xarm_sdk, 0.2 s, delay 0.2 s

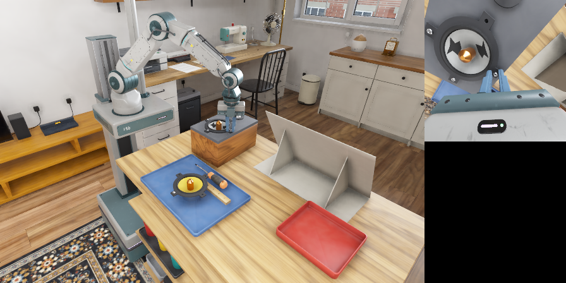R 596 251 158, 0 0 -100, 71 71 0, 14. Base. Camera 1314 -454 718, -65 54 -53, 64 77 0
arm.set_servo_cartesian([595.5, 250.5, 157.9, 180.0, 0.0, 135.1])
arm.set_gripper_position(110)
base.move(0.0, 0.0, 0.0)

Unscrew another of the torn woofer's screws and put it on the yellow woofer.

arm.set_servo_cartesian([596.5, 250.8, 158.8, 179.9, 0.0, 83.9])
